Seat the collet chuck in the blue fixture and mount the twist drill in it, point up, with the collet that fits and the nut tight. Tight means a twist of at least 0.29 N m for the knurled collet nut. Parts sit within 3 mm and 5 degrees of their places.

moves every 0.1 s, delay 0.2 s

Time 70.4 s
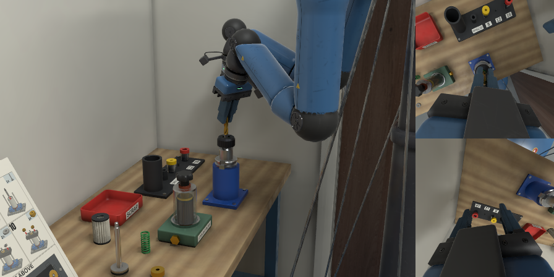C519 R517607655495600502515503401065e588575621 L511603600479593529581500558011e555577515

L500504500
L500504500
hold
L500500500
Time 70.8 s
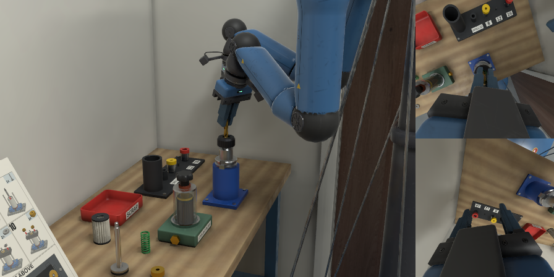C519 R517607655495600502515503401065e588575621 L511605600479593529581500558011e555577515

hold
hold
hold
hold
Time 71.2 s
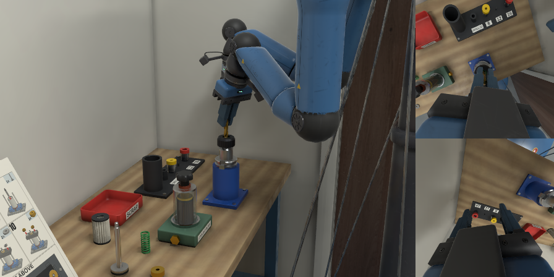C519 R517607655495600502515503401065e588575621 L511605600479593529581500558011e555577515

hold
L500499500500500500540
L500499500500500500540
L500499500500500500540
L500499500500500500540
L501499500500500500540
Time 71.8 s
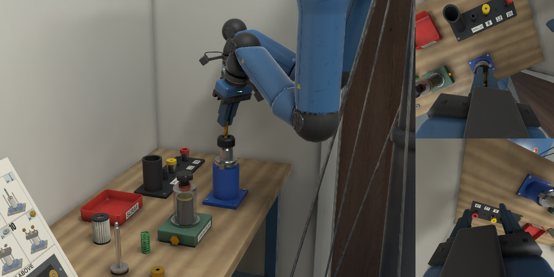C519 R517607655495600502515503401065e588575621 L511605600479593529581500558011e555577515

L501500500500500500540
L500502499499498498527
L500504499497495497500
L501505499496494496500
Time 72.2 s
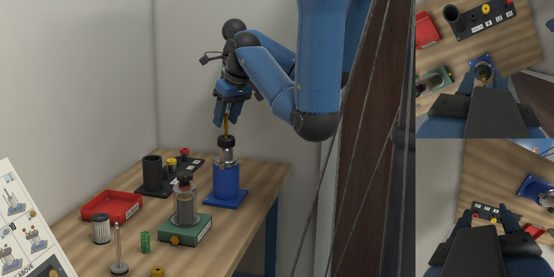C519 R517607655495600502515503401065e588575621 L511605600479593529581500559051e555577515

L501505499496493495500
L500505498496492495500
L501505499496493495500
L501505499496493495500
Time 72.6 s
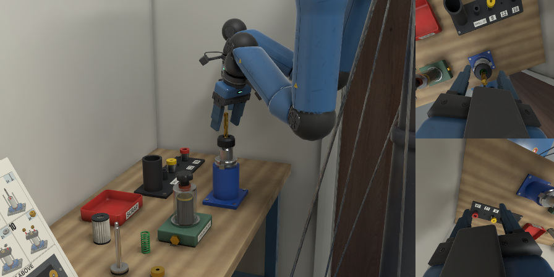C519 R517607655495600502515503401065e588575621 L511607599483596521575498567062e553577519

L501504498496492495500
L501505498495492495500
L501505499495493495500
L501505499496493495500
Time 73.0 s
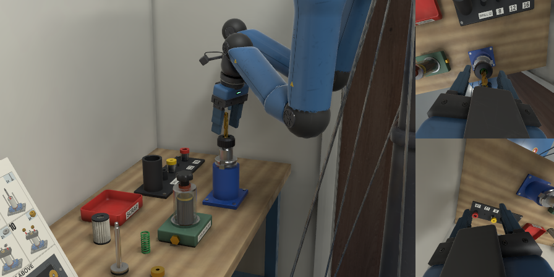C519 R517607655495600502515503401065e588575621 L511609599488598514566498575062e551577523

L502505499496493496500
L501505499497494496500
L501505499497495496500
L501506499497495497500
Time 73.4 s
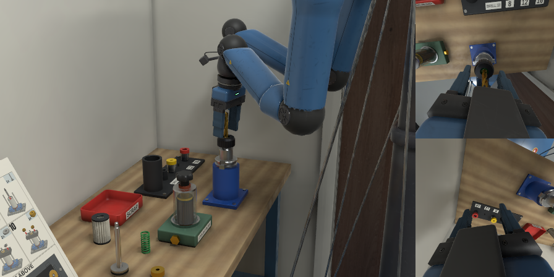C519 R517607655495600502515503401065e588575621 L512612598494600506558499582062e549577527

L501507499498496498500
L500507499498496498500
L500506499498497498500
L501503500499498498500
